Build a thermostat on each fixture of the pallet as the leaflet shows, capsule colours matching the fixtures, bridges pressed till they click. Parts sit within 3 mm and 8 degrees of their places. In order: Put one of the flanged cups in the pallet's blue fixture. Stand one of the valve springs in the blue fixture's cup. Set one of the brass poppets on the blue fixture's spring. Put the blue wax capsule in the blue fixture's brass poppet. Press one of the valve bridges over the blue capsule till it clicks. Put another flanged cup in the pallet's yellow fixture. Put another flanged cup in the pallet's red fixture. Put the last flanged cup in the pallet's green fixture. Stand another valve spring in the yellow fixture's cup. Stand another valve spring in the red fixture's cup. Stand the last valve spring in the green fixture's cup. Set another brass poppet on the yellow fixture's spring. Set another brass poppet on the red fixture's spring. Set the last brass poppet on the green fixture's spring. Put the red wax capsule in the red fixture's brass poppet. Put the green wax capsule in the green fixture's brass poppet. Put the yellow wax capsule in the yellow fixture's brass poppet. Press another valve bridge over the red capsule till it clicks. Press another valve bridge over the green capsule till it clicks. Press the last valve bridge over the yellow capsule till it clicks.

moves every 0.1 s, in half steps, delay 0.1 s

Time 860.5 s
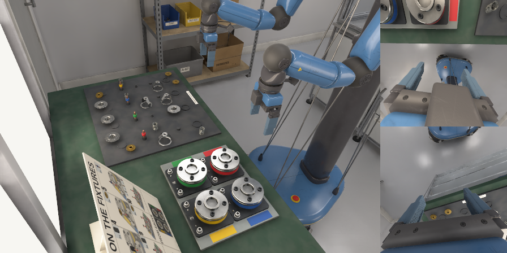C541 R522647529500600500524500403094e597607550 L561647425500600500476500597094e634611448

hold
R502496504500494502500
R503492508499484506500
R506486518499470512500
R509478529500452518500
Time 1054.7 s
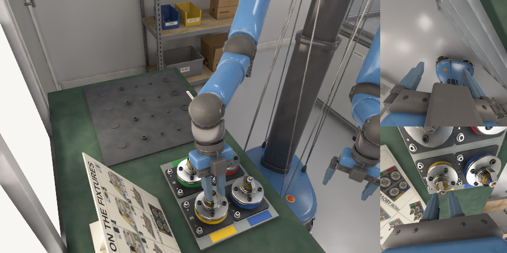C541 R519648357513595471591500542025e540595448 L616665375500600500413500550094e650630444

R500498500
R500500500500500500485
hold
hold
hold
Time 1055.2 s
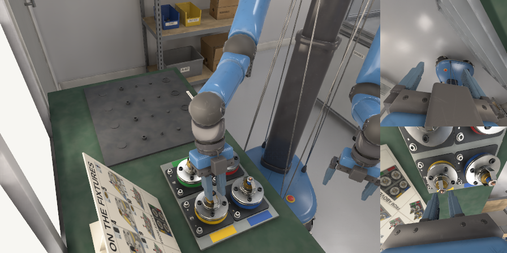C541 R519648356513595471591500542024e540595448 L616665375500600500413500550094e650630444

hold
R500502500
R500506500
R500510500
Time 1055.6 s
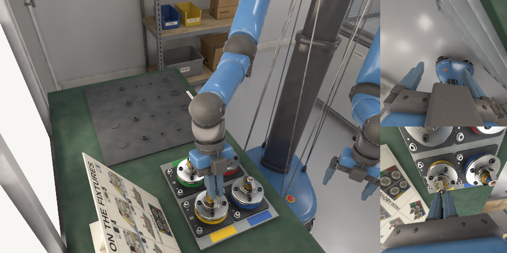C541 R520648356513595471591500542009e540595448 L616665375500600500413500550094e650630444

R500514500
R500520500
R500526500
R500530500
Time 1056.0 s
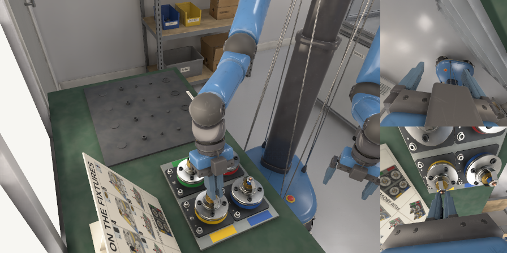C541 R520648356513594470591501542009e540594448 L616665375500600500413500550094e650630444

R500534500
hold
hold
R500524500
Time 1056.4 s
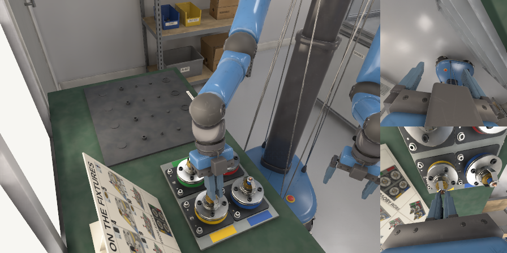C541 R520649356513594470591501542009e540594448 L616665376500600500413500550094e650630444

R500516500
R500506500
R500498502
R500488502
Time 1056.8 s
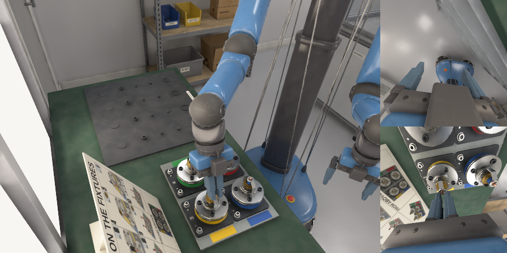C541 R520648356513595471591500542010e540594448 L616665375500600500413500550094e650630444

R500474500
R500460502
R502450504498502500540
R512452517498508498540
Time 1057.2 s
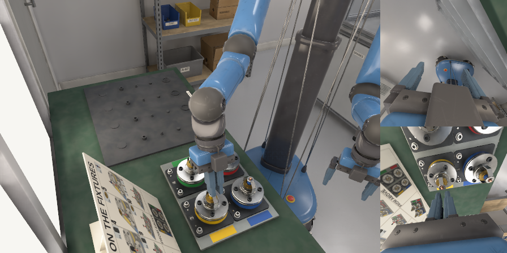C541 R519643356513595471591500542009e540595448 L616665375500600500413500550094e650630443

R525462534498514498540
R540476554496520498540
R551484571494528499540
R559490583494532497540
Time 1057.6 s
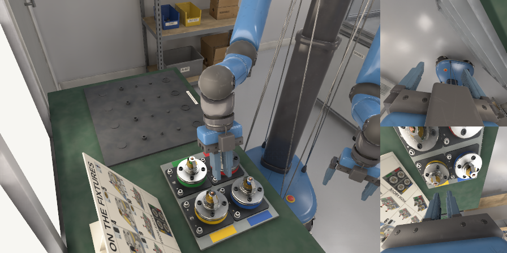C541 R524635364511594467595500532025e544604455 L616666375500600500413500550094e650630443

R563494586492534497540
R563496586492536499540
R561496584494534499500
R554498577494530499500
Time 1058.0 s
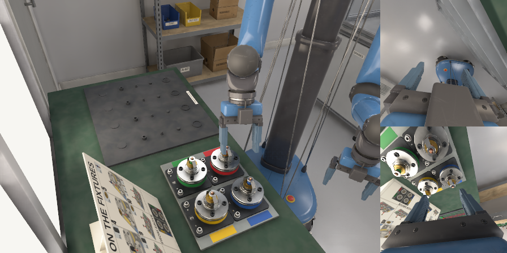C541 R538633382502591459600501506083e554620473 L616665375500600500413500550094e650630443

R545498564494526501500
R531500545498518500500
R519500526500510500500
R509500511500504500500
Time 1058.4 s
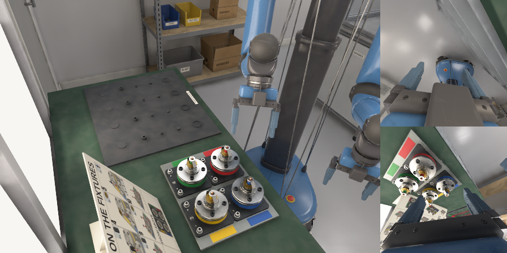C541 R547632397494589455599501487094e561627486 L616665375500600500413500550094e650630444

hold
hold
hold
hold
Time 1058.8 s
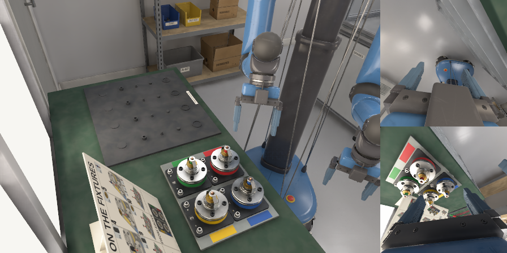C541 R548632398493589455599501485094e562628487 L616665375500600500413500550094e650630444

hold
hold
hold
hold
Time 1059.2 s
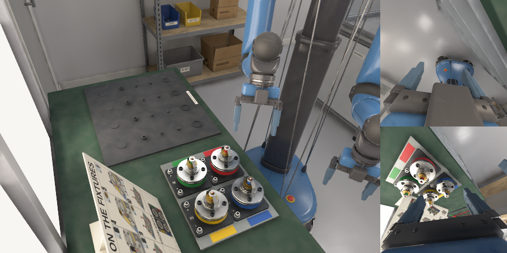C541 R548632398493589455599501485094e562628487 L616665375500600500413500550094e650630444

hold
hold
hold
hold
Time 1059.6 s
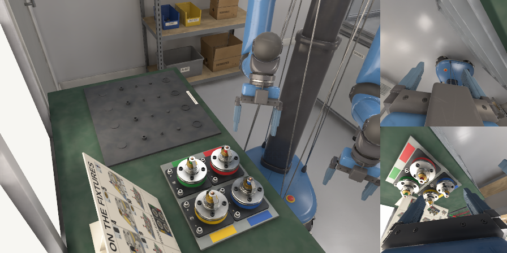C541 R548632398493589455599501485094e562628487 L616665375500600500413500550094e650630444

done
